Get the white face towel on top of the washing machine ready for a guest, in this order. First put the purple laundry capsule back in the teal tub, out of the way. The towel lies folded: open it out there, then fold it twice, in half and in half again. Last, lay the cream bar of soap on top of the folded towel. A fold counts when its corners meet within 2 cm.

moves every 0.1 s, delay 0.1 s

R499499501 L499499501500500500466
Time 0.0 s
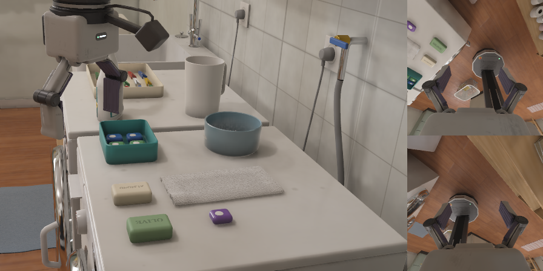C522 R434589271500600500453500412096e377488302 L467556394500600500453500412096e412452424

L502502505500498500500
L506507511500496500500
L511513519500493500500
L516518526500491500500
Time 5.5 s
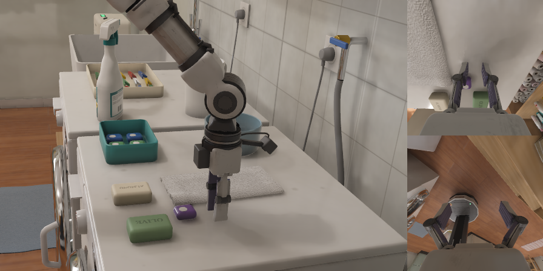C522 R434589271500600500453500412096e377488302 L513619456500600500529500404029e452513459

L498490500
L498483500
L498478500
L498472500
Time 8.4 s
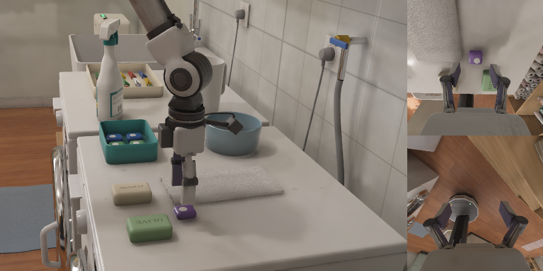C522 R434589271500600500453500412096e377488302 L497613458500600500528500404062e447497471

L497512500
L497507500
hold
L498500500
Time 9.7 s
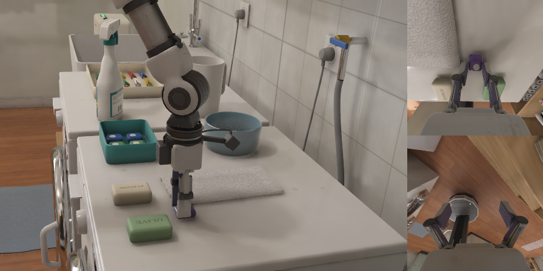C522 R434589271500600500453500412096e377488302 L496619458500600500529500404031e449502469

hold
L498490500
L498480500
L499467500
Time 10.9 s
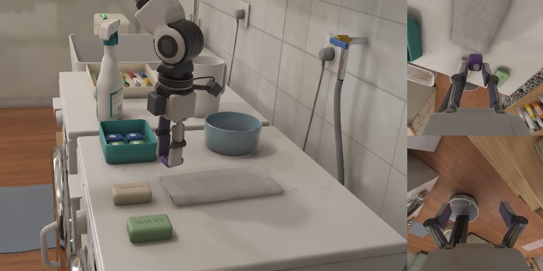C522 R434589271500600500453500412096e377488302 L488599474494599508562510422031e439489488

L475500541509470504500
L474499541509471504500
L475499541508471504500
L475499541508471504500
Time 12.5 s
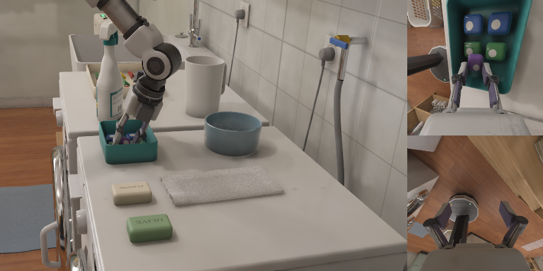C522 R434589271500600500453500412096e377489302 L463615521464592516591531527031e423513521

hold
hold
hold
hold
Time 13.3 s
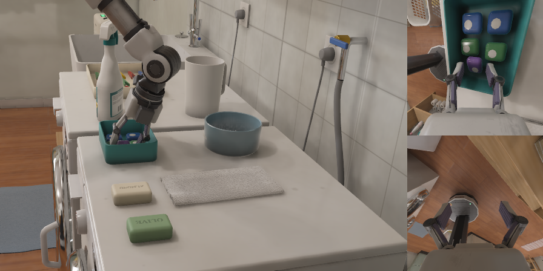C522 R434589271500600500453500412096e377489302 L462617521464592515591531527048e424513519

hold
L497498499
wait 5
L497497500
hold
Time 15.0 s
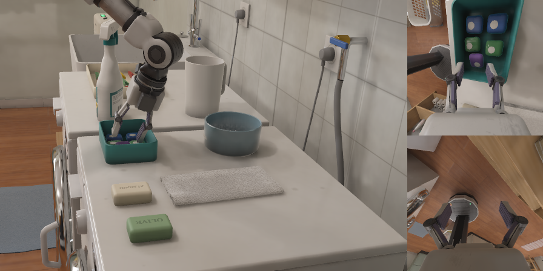C522 R434589271500600500453500412096e377489302 L464608520465593514592530526048e418514525

L517471486496517499500
L517480487494524497500
L519485486493529496500
L523485484492530496500
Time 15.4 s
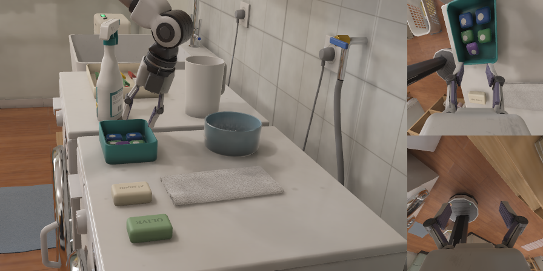C522 R434589271500600500453500412096e377489302 L471597515470594517595530505048e420507522

L526485481492530497500
L528485479492530497500
L529485478492530496500
L528485478492530496500
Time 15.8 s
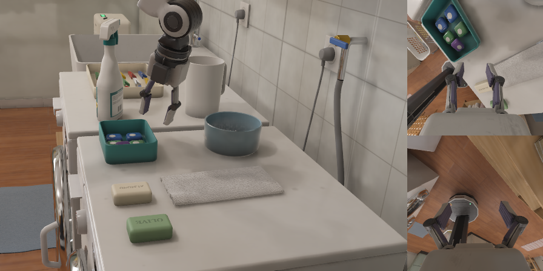C522 R434588271500600500453500412096e377489302 L482591507481597517589524462048e426498513

L528485480492530496500
L527485480492530496500
L528485480492530496500
L528486479492529496500
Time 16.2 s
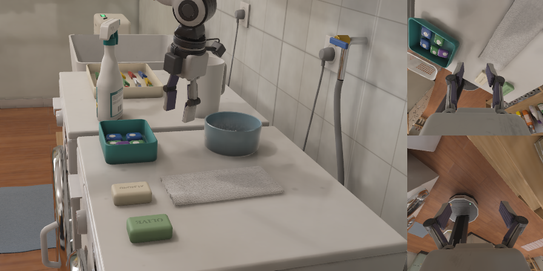C522 R434589271500600500453500412096e377489302 L494586499491599512566514427048e431492504

L526487481493527496500
L521488483494523496500
L516490487495519497500
L512492490496514498500
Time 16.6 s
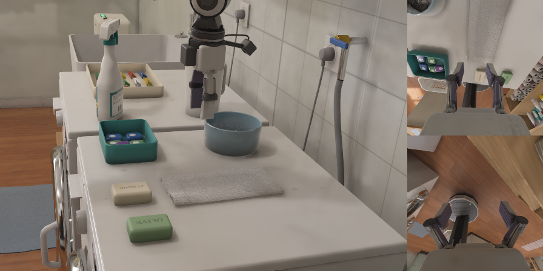C522 R434589271500600500453500412096e377489302 L505581491498600504535504406048e435490495

L505495495497508499500
hold
L498498500
hold
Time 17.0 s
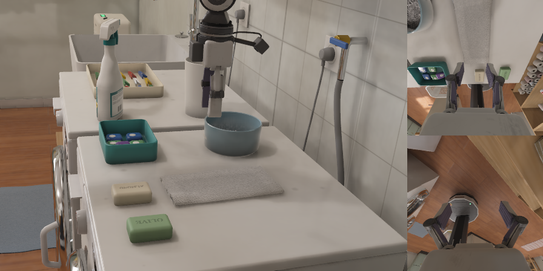C522 R434589271500600500453500412096e377488302 L509580488500600500522500402048e437490492

hold
R498501499 L498500500
R498506499e502511500 L498505500e503508496
R498513500e502518500 L498512500e503516496
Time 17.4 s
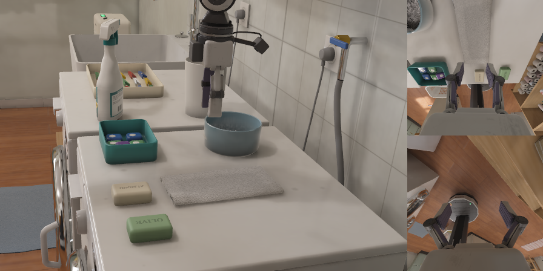C522 R434589271500600500453500412096e377489302 L509580488500600500522499402048e437490492

R499520500e502525500 L498519499e503522496
R499525500e503528500 L498524499e504525495
R499526500e503529499 L498525499e504525495
R498523500e502527500 L498522500e503524496
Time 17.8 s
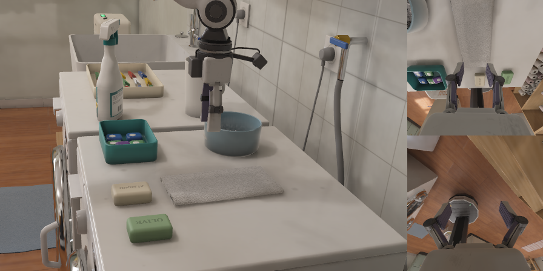C522 R434598271500600500453500412096e377496302 L509589488500600500522500402048e437497492

R498520500e501525500 L498520500e503524497
R498520500e501526500 L497519500e502524497
R498520499e501527500 L497520499e502524496
R499522499e502528500 L498521499e503525496
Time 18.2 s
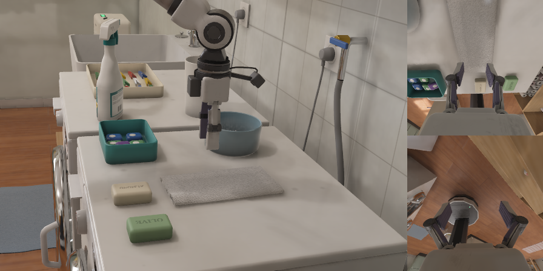C522 R434607271500600500453500412096e377505302 L509598488500600500522499402048e437506492

R499523499e502527500 L499522500e503525495
R499522500e502526500 L498520500e503524496
R498519500e501524500 L498519500e502523497
R498520500e501525500 L498520500e502524496
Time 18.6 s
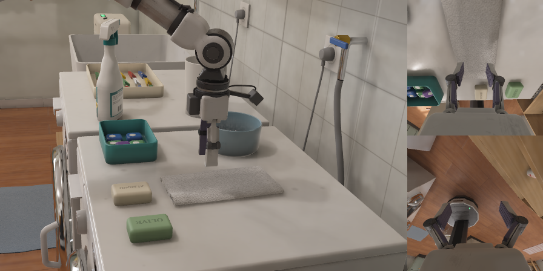C522 R434616271500600500453500412096e377514301 L509607488500600500522500402048e438515492

R498519500e501525500 L498518500e502523496
R499515500e500522501 L498514499e501521497
R499508500 L498506499
hold
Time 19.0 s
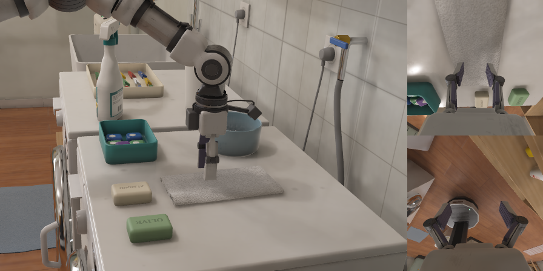C522 R434623271500600500453500412096e377523302 L509614488500600500522499403048e437524492

R498499500
hold
hold
hold
L498500500
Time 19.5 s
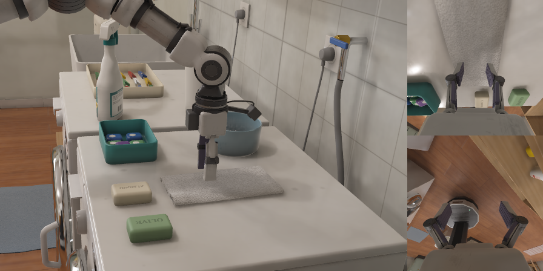C522 R434623271500600500453500412096e377523302 L509614488500600500522500402048e437525492

L498501500
L499502500501499500500
L499502500
L499502499
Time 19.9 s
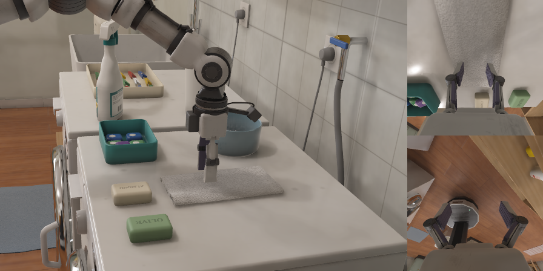C522 R434623271500600500453500412096e377523302 L509615488500600500523500403048e437525492

L498502499
L498502500
L498503500
L498503500
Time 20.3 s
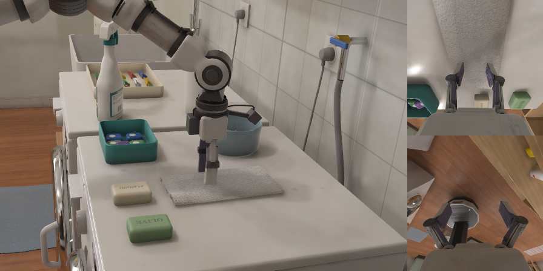C522 R434623271500600500453500412096e377523302 L509616488500600500523500403048e438526491

L498502499
L498502499
L498502500
L498502500
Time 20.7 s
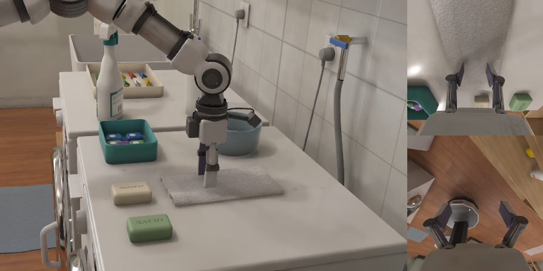C522 R434623271500600500453500412096e377523302 L509618488500600500523500403048e438526491

L498502500
L498502500
L498502500
L498502500
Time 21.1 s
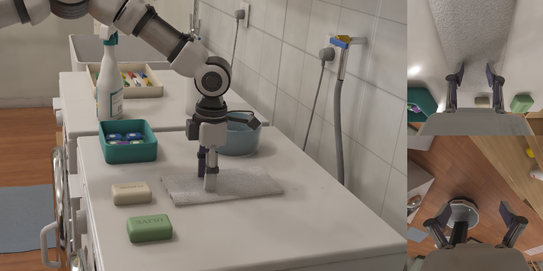C522 R434623271500600500453500412096e377523302 L509619488500600500523500403048e439527491

L498503499
L498503499
L498503500
L498498500
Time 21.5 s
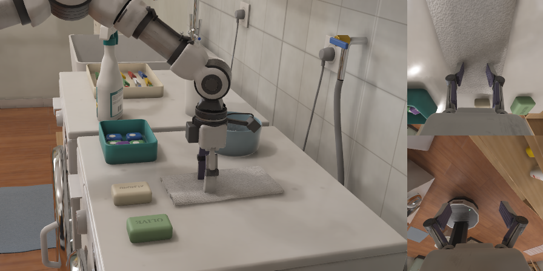C522 R434623271500600500453500412096e377523302 L509621488500600501523500403048e439528491

hold
hold
hold
hold
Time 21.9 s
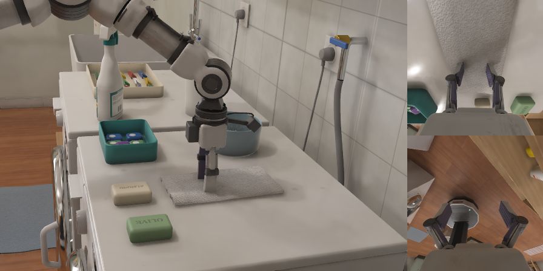C522 R434623271500600500453500412096e377523302 L509620488500600500523500403048e439528491

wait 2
L498500499
L498500499499501500500
L498500500
L502499504500500500500
L507499509
L514499516
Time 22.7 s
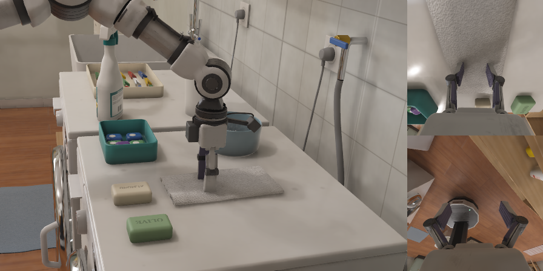C522 R434623271500600500453500412096e377523302 L509620489500600500522500403048e439528491

L518500521
L516500519
L511500513
L505499506
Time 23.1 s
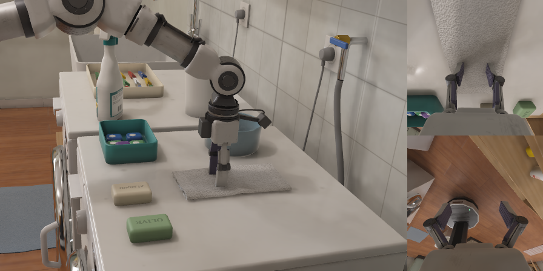C522 R434623271500600500453500412096e377523302 L516621496499600500523500403048e443535487

L501499502
hold
hold
L499493500
L499485499
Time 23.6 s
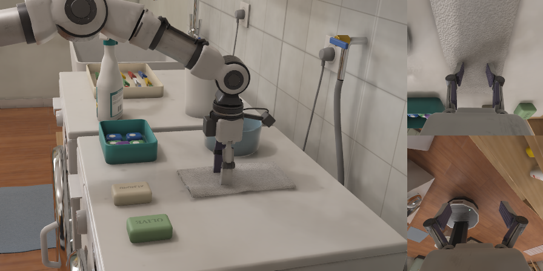C522 R434623271500600500453500412096e377523302 L518621497500600500523500403048e444538486

L497475495500500498500
L494468490501501497500
L490463482502502491500
L486462473503503486500
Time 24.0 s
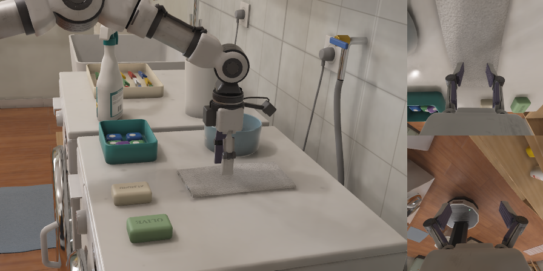C522 R434623271500600500453500412096e377523302 L517613496502600500522500403048e441531488

L482468462503505486500
L480477457502506490500
L481488458501505495500
L483495463500505499500
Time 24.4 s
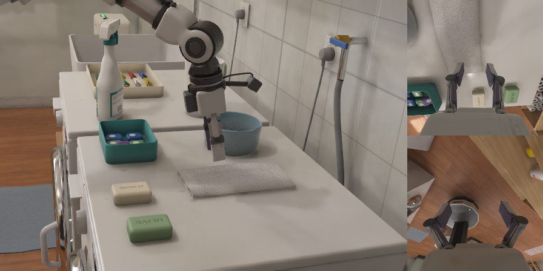C522 R434623271500600500453500412096e377523302 L511600482520598503516500401048e430515497

L485498470
L487499478499503501500
L491500488
hold
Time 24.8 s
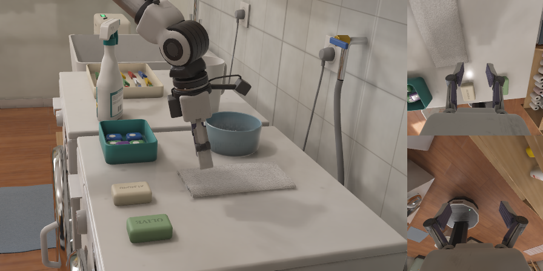C522 R434624271500600500453500412096e377523302 L505599470521598503511500401048e428510494

hold
L499499500500500500500
hold
L498499502501498499500
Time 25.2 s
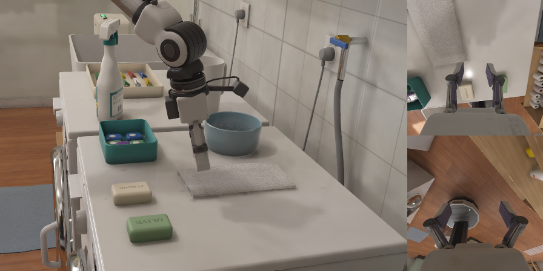C522 R434623271500600500453500412096e377523302 L505599469521598502511500401048e428509494

L496502508501493499500
L494505515501488499500
L493508521501483498500
L492510526502478497500
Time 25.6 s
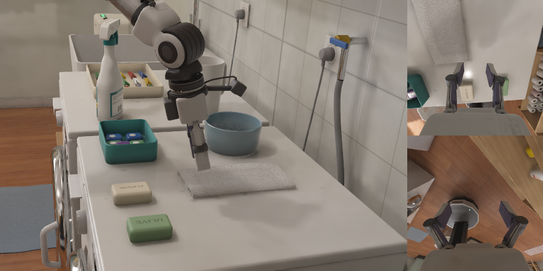C522 R434623271500600500453500412096e377523302 L504600472522598505519501402048e427510496

L491512530503474497500
L490512533503472497500
L489513534503472497500
L489513534503472496500
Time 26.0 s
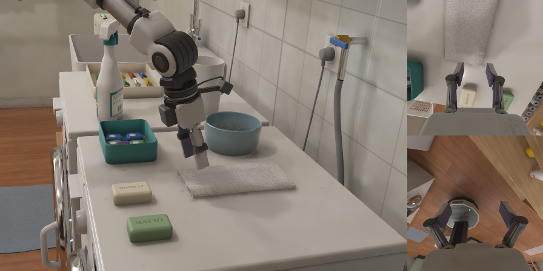C522 R434623271500600500453500412096e377523302 L502605483522596515551501414048e425516504

L490512533503473497500
L491510530503475497500
L492508524503479498500
L493506518502484498500
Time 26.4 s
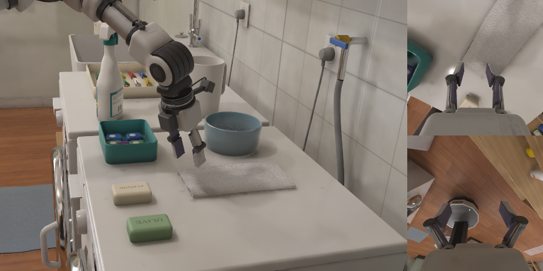C522 R434623271500600500453500412096e377523302 L499611497519595525578501438048e423523511

L494504513502489499500
L496502508501493499500
hold
hold
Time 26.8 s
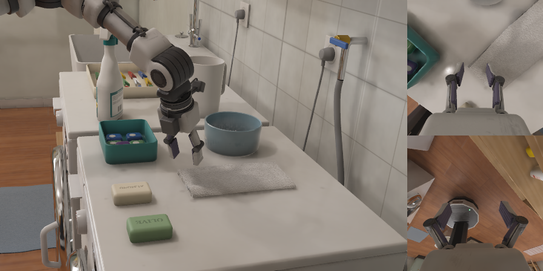C522 R434623271500600500453500412096e377523302 L497613503516594530588500453048e423526513

hold
L497504500
L496510501
L497512501
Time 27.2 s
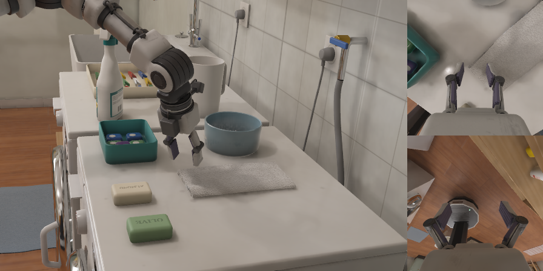C522 R434623271500600500453500412096e377523302 L497615503516594531588500453048e423526513

L498510500
L498506499
L498504499
hold
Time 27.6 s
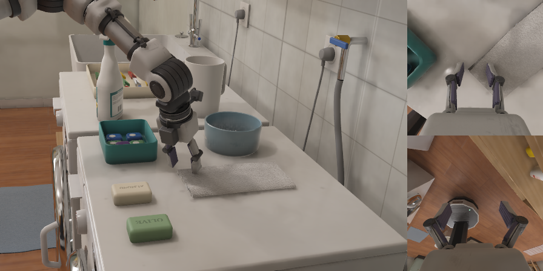C522 R434623271500600500453500412096e377523302 L497619503516594531588500453048e425527512

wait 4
L498499500
hold
hold
L499499500500500500460
L499499500500500500460
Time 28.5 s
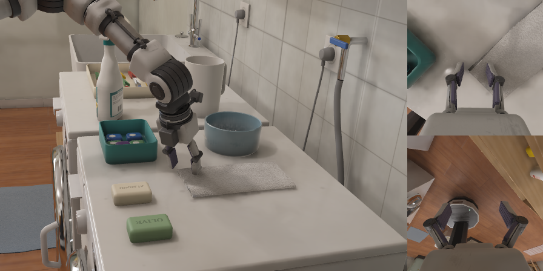C522 R434623271500600500453500412096e377523302 L497619503516594530588500453048e425528512

L498499500500500500460
L498499500500500500466
hold
L498498500
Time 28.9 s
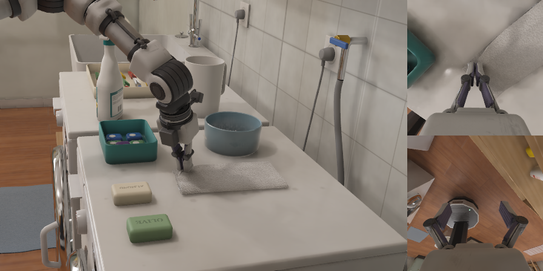C522 R434623271500600500453500412096e377523302 L497620503516594530588500453003e425528512

hold
hold
L498499500
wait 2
L499493499500505500500
L499487497500510500500
L501478494500517500500
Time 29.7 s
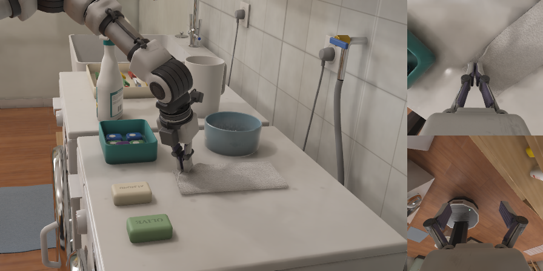C522 R434623271500600500453500412096e377523302 L497619503516594530587500451003e424528513

L502473490500523500500
L505469483500528500500
L507471476500530500500
L510474470500531500500
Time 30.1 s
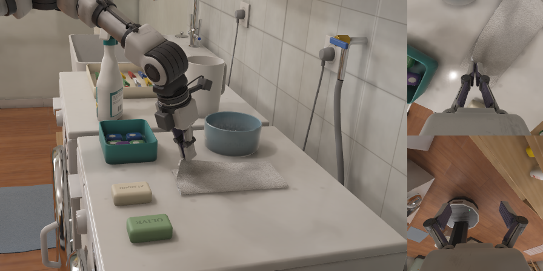C522 R434623271500600500453500412096e377523302 L499609499524594524569500428003e419527517

L512479465500531500500
L513486461500531500500
L513492459500531500500
L513499458499531500500
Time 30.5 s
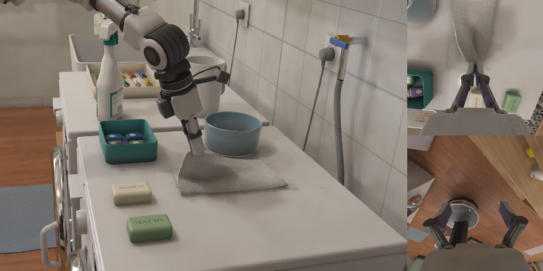C522 R434623271500600500453500412096e377524302 L503601485532594512533501406003e421518510

L514505459498531499500
L513513462498531499500
L511518465499531499500
L508522471499530500500
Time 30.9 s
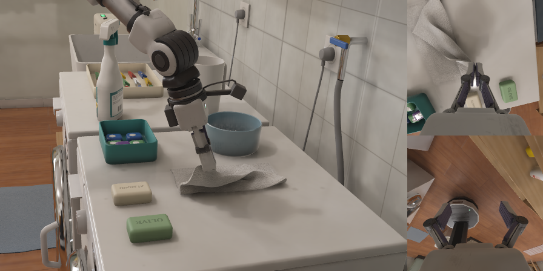C522 R434623271500600500453500412096e377523302 L509603469534594498491501400003e427513498

L506523477499527500500
L504520484499521499500
L501515491499515499500
L499508496
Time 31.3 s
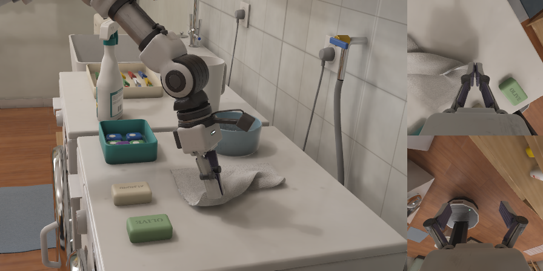C522 R434623271500600500453500412096e377523302 L512612459530594485456500410003e434515489

L498502499500503500500
hold
hold
hold
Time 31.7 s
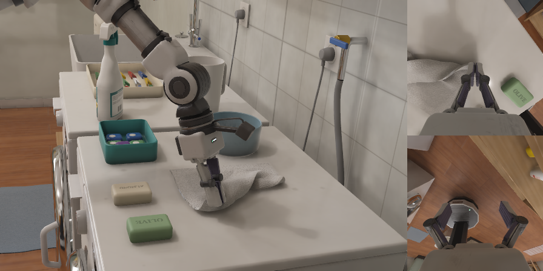C522 R434623271500600500453500412096e377523302 L513614458529594483449500414003e435517488

L498499500500500500532
hold
hold
hold
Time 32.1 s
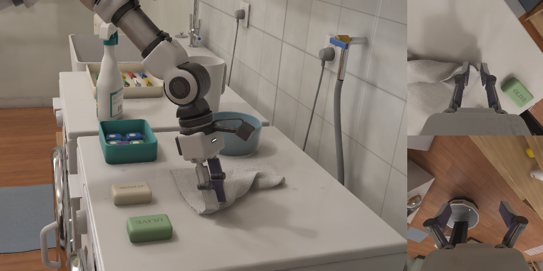C522 R434623271500600500453500412096e377523302 L513614458529594483449500414034e435517488

hold
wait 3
L500493495
L503487491
L505480485500498500500
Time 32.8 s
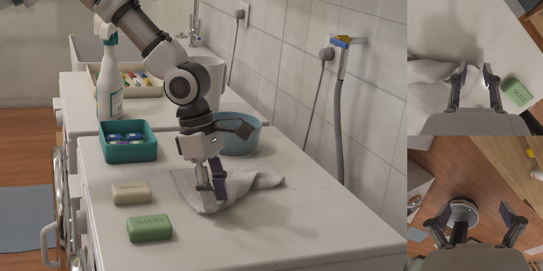C522 R434623271500600500453500412096e377523302 L513614458529594483449500414035e435516487

L505477483500494501500
L502479484501485504500
L500483487502477506500
L498487490502474507500
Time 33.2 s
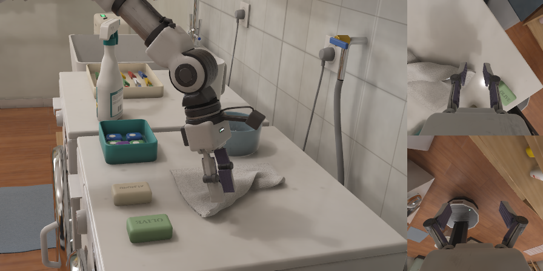C522 R434623271500600500453500412096e377523302 L515606451528595486458500409035e436512480

L497489491501476506500
L496491493501481505500
L497493495501486504500
L497496497501492502500
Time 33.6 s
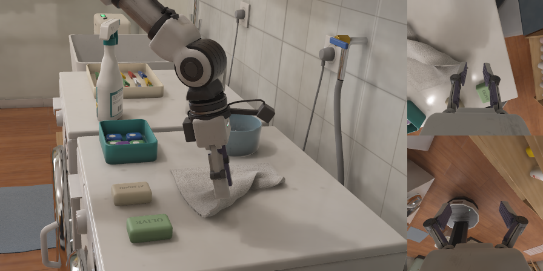C522 R434623271500600500453500412096e377523302 L515602448523597497489499401035e437509470

hold
L498499500
hold
hold
